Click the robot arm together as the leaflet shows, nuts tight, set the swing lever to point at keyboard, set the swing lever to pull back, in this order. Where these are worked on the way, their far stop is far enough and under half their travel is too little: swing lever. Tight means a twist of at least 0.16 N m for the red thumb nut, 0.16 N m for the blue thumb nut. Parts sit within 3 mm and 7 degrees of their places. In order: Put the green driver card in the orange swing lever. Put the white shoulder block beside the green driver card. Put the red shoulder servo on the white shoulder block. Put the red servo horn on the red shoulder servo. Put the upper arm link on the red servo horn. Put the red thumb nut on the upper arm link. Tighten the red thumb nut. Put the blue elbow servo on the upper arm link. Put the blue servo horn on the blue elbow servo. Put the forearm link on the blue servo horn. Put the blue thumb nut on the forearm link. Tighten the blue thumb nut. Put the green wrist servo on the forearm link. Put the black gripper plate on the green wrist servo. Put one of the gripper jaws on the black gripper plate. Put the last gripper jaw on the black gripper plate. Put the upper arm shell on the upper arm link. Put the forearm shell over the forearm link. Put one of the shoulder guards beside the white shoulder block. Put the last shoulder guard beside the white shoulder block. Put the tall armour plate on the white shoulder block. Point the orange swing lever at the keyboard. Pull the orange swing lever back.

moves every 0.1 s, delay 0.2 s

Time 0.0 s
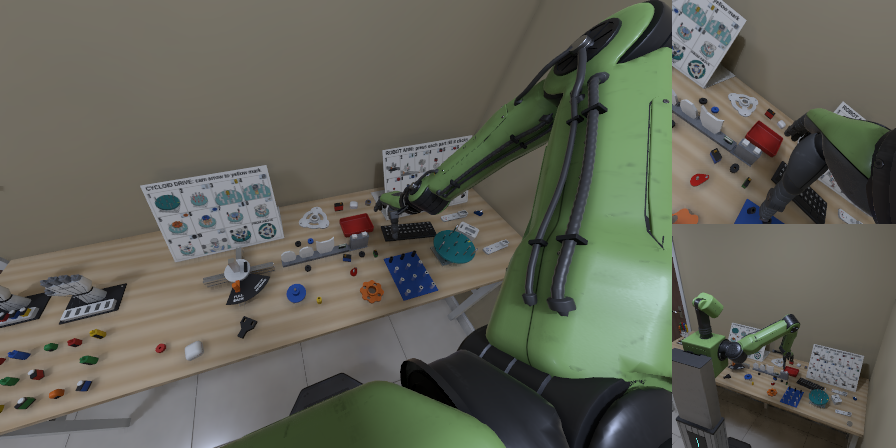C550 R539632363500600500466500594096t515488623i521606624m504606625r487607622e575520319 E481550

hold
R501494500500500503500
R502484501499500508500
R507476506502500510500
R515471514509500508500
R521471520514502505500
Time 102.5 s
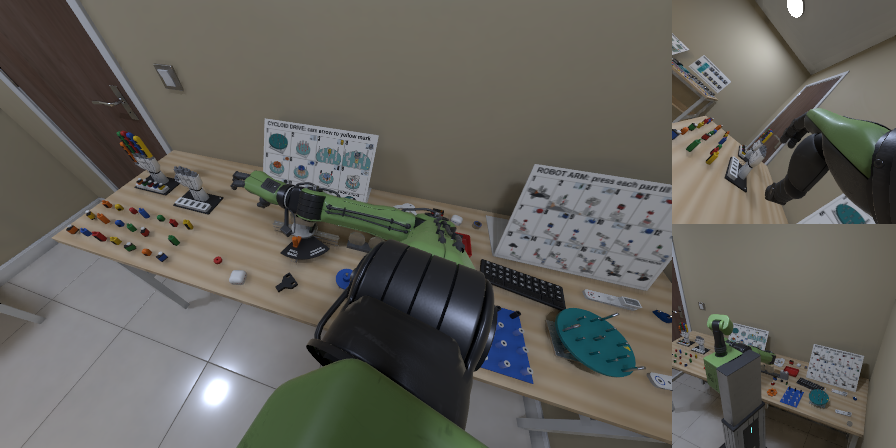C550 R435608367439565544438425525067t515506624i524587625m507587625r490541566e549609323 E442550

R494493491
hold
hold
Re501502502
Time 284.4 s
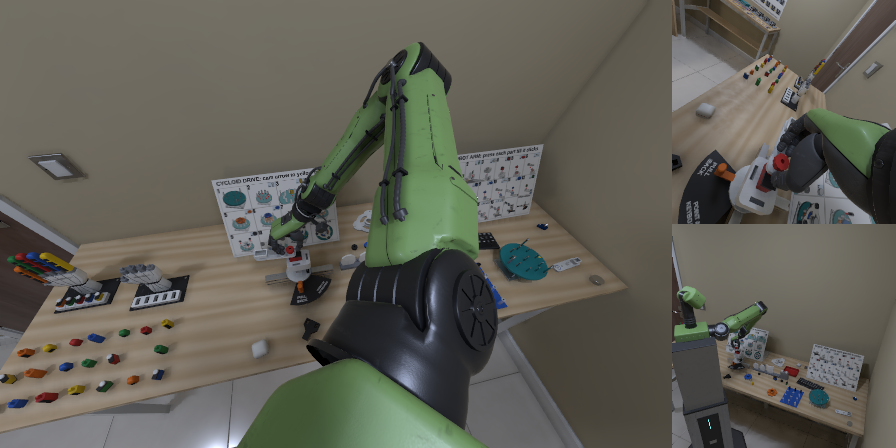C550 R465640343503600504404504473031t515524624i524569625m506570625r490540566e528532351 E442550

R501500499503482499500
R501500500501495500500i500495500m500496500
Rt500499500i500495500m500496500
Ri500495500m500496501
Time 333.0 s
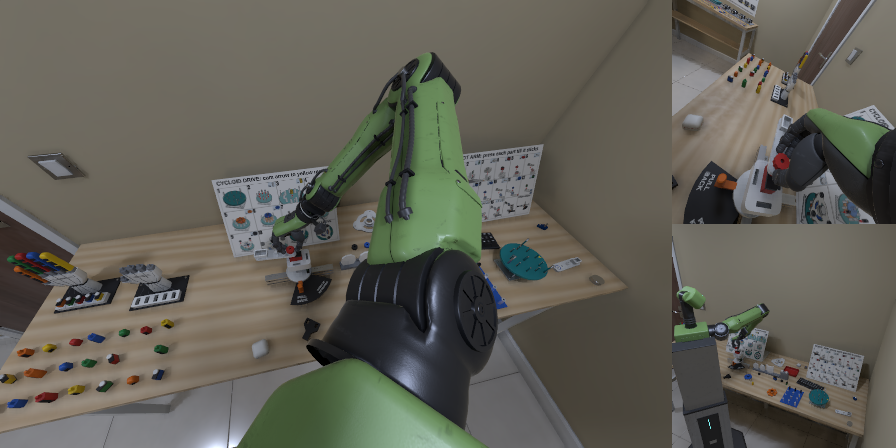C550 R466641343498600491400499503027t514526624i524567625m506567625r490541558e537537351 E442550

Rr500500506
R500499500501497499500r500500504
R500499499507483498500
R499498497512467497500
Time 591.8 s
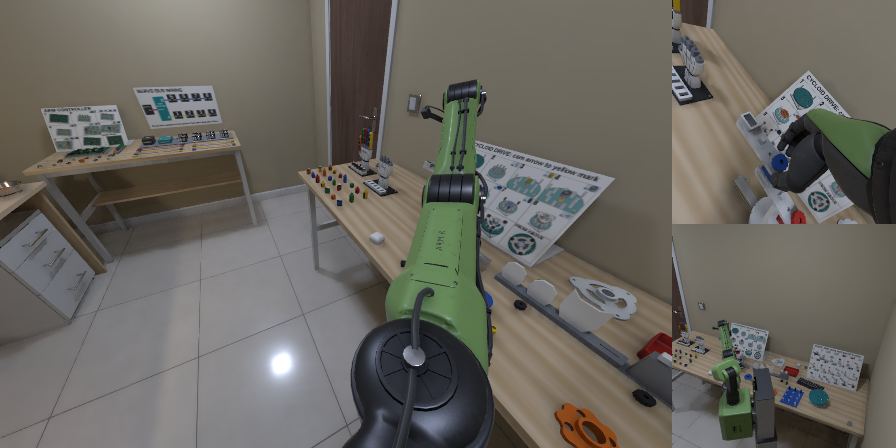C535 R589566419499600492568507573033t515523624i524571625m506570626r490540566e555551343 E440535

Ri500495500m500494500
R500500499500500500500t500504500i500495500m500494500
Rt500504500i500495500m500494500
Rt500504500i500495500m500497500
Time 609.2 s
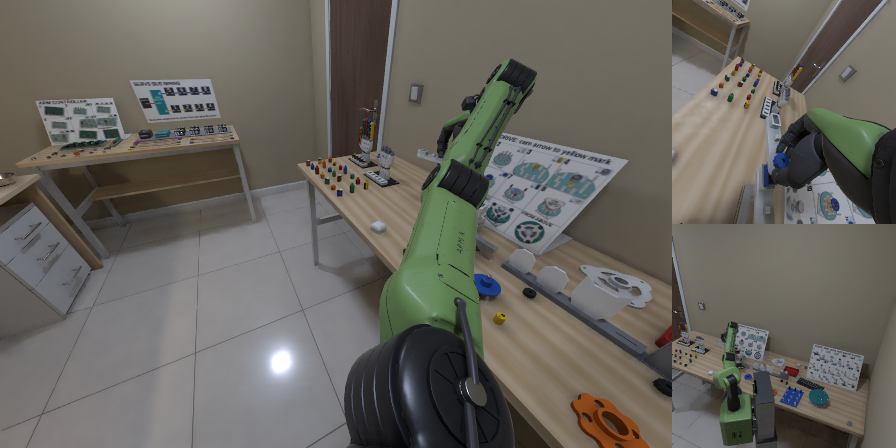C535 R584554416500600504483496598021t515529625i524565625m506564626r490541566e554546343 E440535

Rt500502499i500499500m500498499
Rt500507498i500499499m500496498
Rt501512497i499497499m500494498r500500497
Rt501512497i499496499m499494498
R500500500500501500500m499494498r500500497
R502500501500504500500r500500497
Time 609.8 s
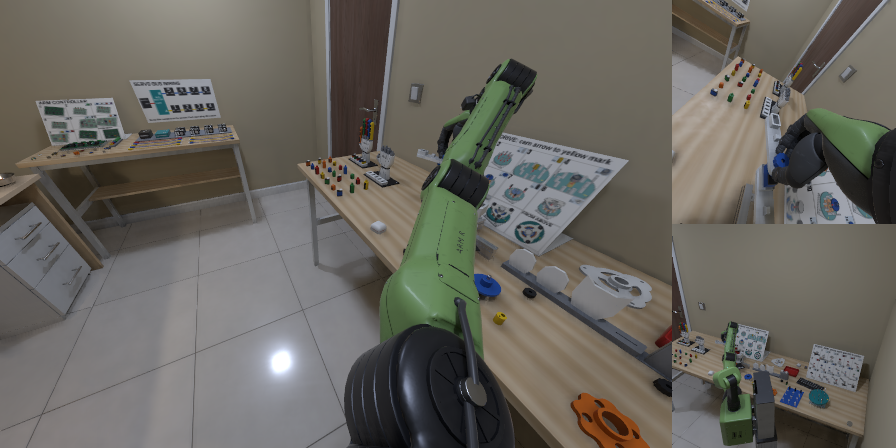C535 R584554416500600504483496598018t515530625i524563625m507563626r490541564e554546343 E440535

R505500503501506500500
R506500504501508500500r500500497
R507500504501508499500t500509498r500501497
R507500503501508499500m500495498
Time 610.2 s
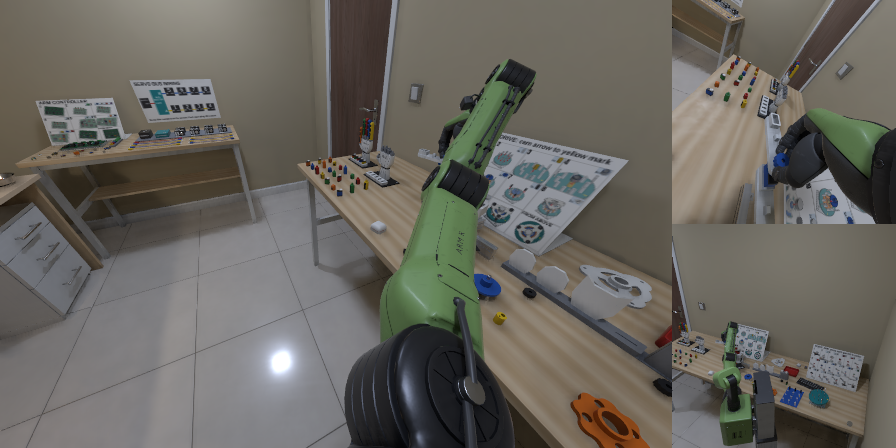C535 R585554417501600505489495599017t515530625i524563625m506562626r490541560e555547343 E440535

R507500503501508500500r500501498
R507500503501509500500r500501498
R506500503501508500500
hold
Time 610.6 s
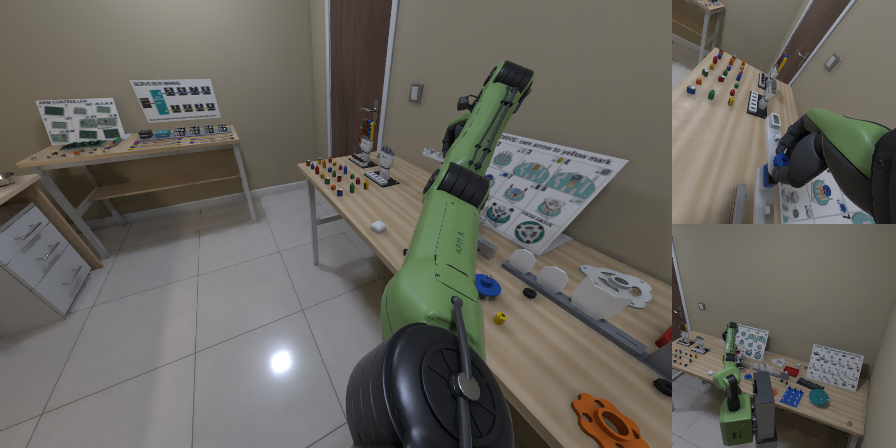C535 R588554418502600506501494600017t515530625i524563625m506563626r490542557e555548342 E440535

R501500500500502500500
hold
hold
Rt501512496i499495498m500493497
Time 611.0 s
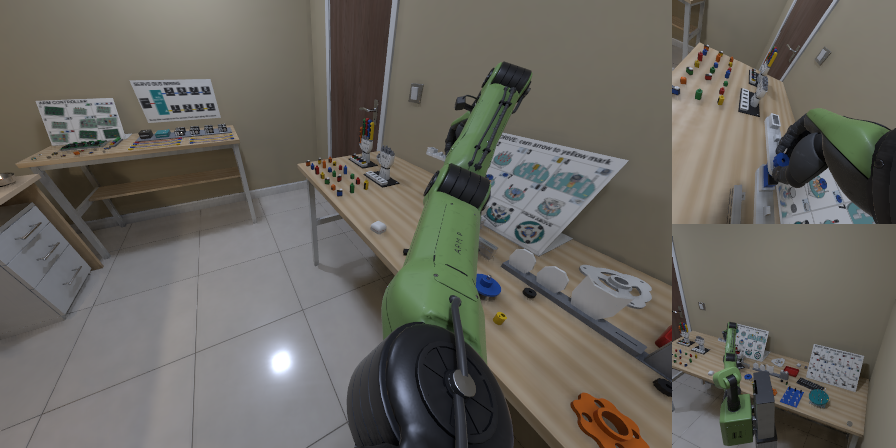C535 R589554419502600506507494600017t515530625i524563625m506563626r490542556e555548342 E440535

Rt502521493i499490497m500489496r500500501
Rt503529488i498486495m499485493
Rt503527489i498487495r500501500
R500499500t503527489
hold
R500499500499505500500r500500499
R500500500499509501500
R500500500498512502500
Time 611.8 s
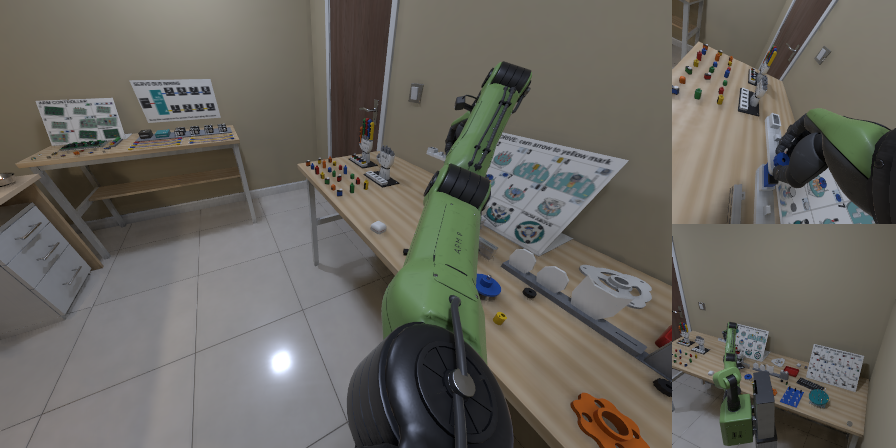C535 R589554419502600506507494600015t515532624i524562625m505562625r490543556e555548342 E440535

R500499500499512502500t504529488i498486495m500485493
R500499500499512501500t505532486i497485495m500483492
R500500500499512500500t507536484i497483494m500481491
R500500500499513500500t508537482i497483493m500480490
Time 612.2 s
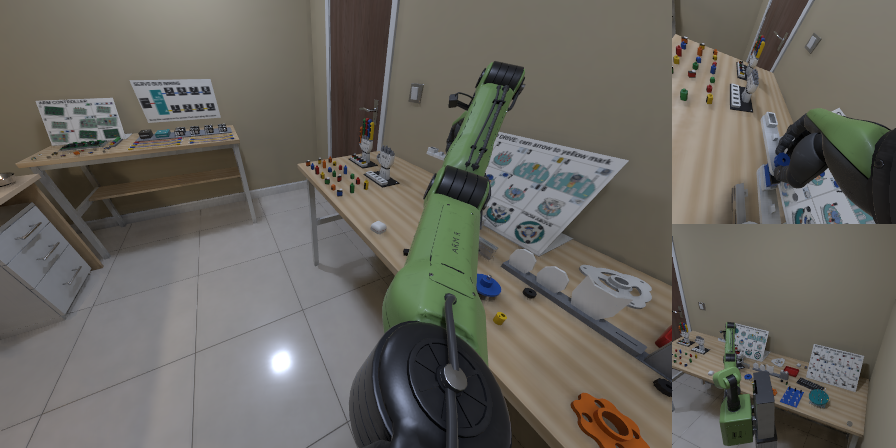C535 R589554419501600503524497597015t513532624i524561625m505562626r490543556e555549342 E440535

R501500499499512500500t510537482
R501500499500508500500
R500500499500503500500
Rt512538482m497479490
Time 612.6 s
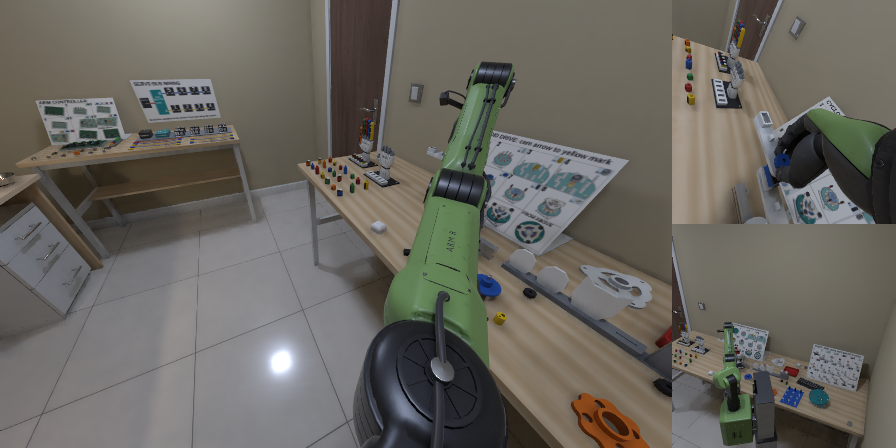C535 R589554419501600502540498592014t511532624i525559624m508563626r490543556e555550342 E440535

hold
Rt513538481
hold
hold
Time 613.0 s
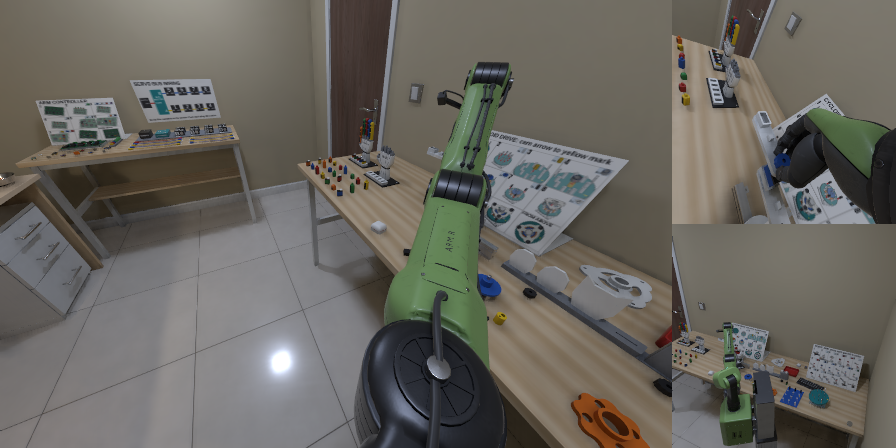C535 R589554419501600501540498591013t511533624i526560624m504561625r490543556e555550342 E440535

R500499500500504500500t513537481i495482492
R500499501500508500500
R500499501500510499500
R500499500500510499500
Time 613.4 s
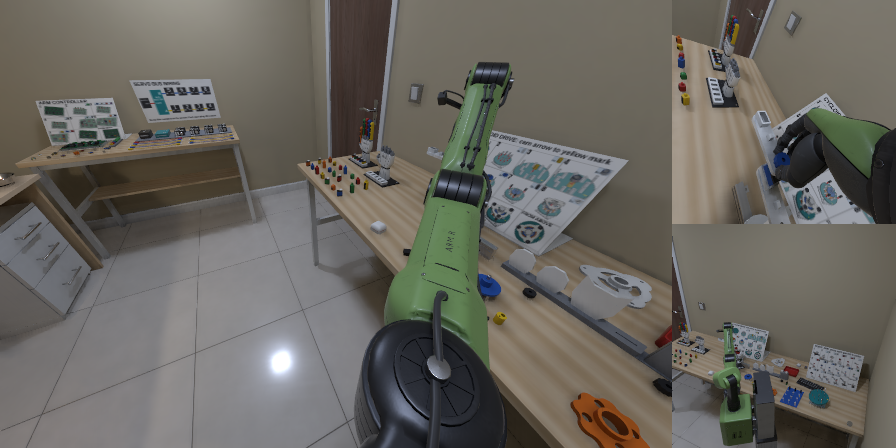C535 R589554419501600501543498590013t512533624i526560624m504561625r490543556e555550343 E440535

R500499500500507500500
Rt516537481i494482492
hold
hold
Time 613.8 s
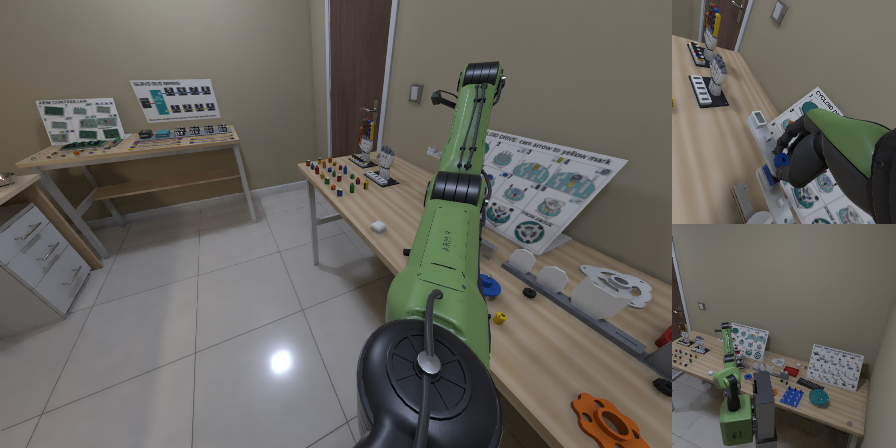C535 R589554419502600501552498585012t510533624i526559624m504561625r490543556e556550342 E440535

R500500500500504500500
R500500500501507500500t517538480
R500499500501508500500
R501499500501508500500
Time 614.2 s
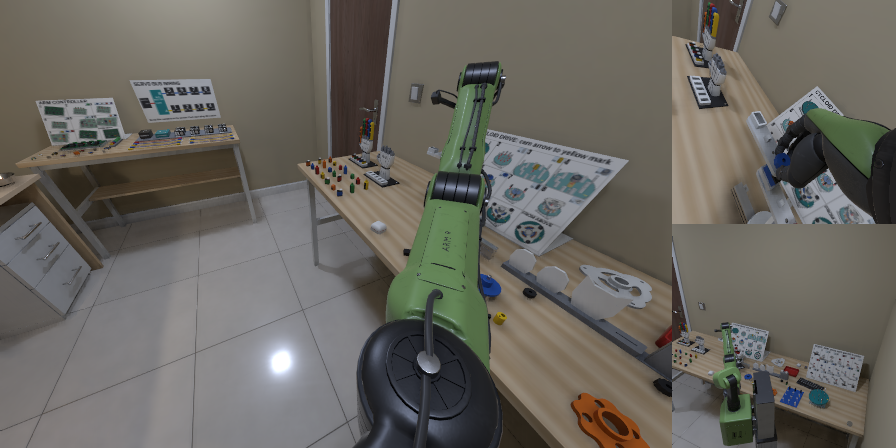C535 R589554419502600501555498584013t510532624i525560624m504561625r490543556e555550343 E440535

Rt518538480
hold
hold
R501499500500494500500
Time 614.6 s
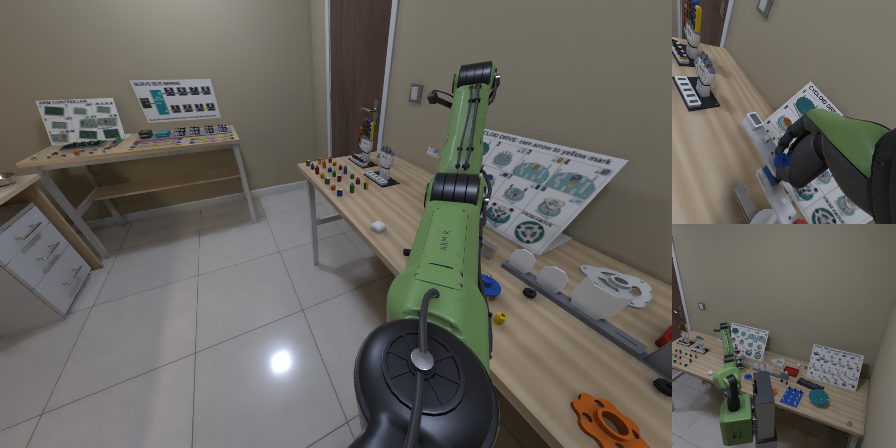C535 R589554419502600502560497580013t511532624i525560624m504561625r490543556e556550343 E440535

R501499500499487500500t519539479i495480491
R501499500500484500500
R500499500500486500500
R499499501501492500500t513539479i500479492m501487493
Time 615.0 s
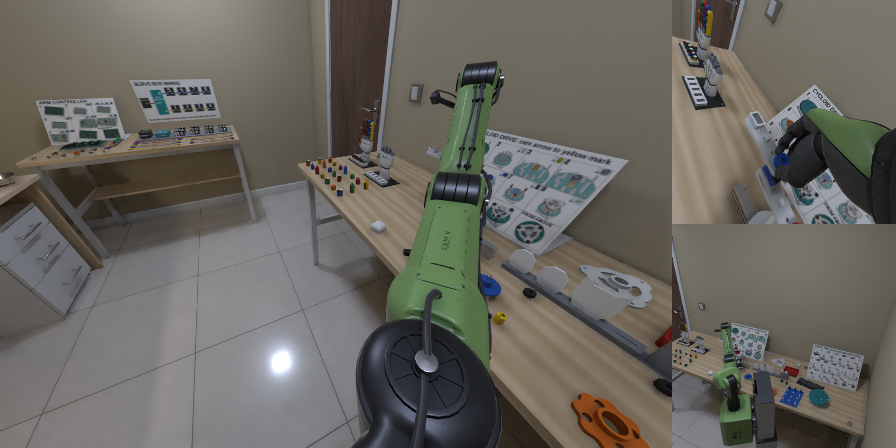C535 R589554419502600501550498587014t514532624i522562625m504559625r490543556e556550342 E440535

R498499501t509531487i501484495m501492496
Rt502511497i500494499m500497499
Rt499499500i499500500m499501500
R497499501500500500500t499498500i499502500m499502500
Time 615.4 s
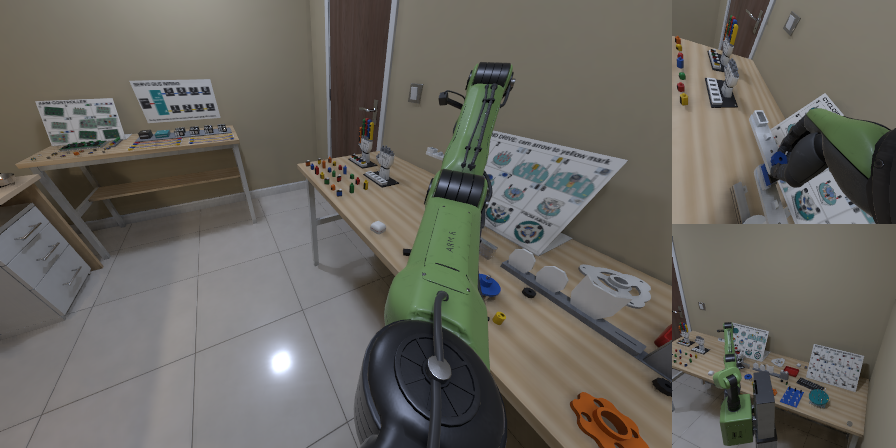C535 R590554419501600502541498591014t519531625i521564625m505556624r490543556e555550343 E440535

Rt500498499i499503499m500503499
Rt501497500i499504500m500504500
Rt500492499i501508500m501512500r500498504
Rt499494500i503505500m501513501r500499505
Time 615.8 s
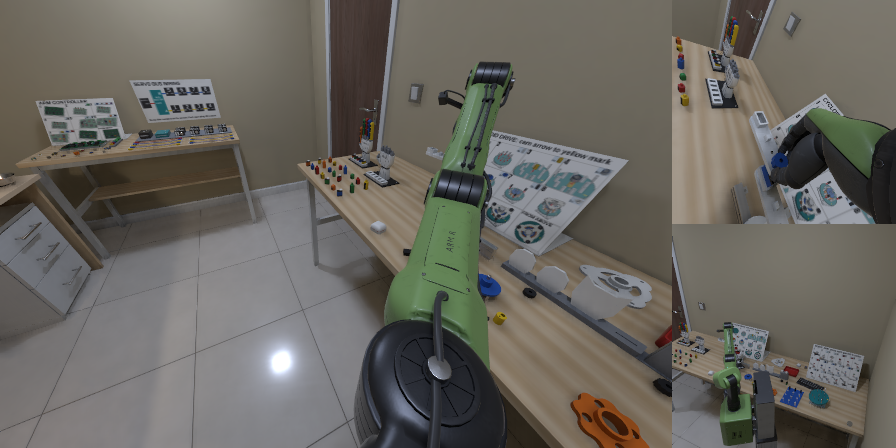C535 R589554419501600502541498591021t517527625i519566625m504560624r490543556e555550342 E440535

R500500500t498498500i503501500m502508501r500499506
Ri503499500r500499506
Rm501499500
Rr500499503
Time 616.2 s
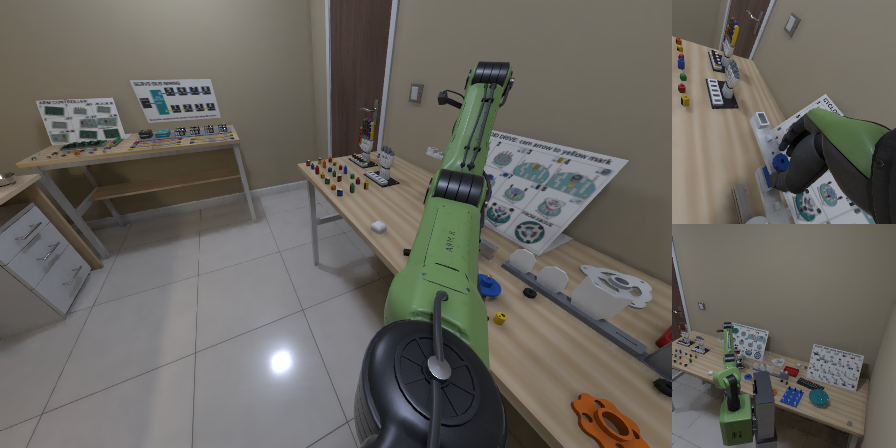C535 R589554419501600502541498591035t516522624i522571625m506572625r490542562e555550342 E440535

hold
hold
R500492499503500500500
R500483499506500500500
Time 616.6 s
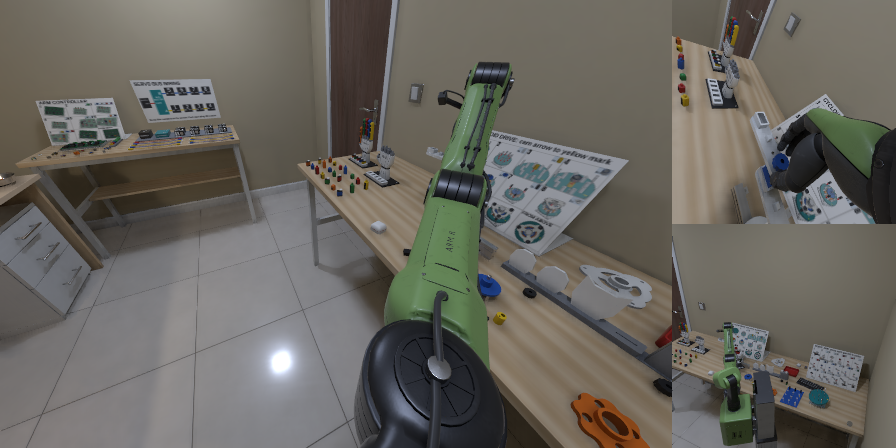C535 R589554419501600502541498591034t515522625i524571625m506571625r490540566e555550342 E440535

R500475498509501500500
R500473497510501501500
R500481498507501501500
R500493499503500501500
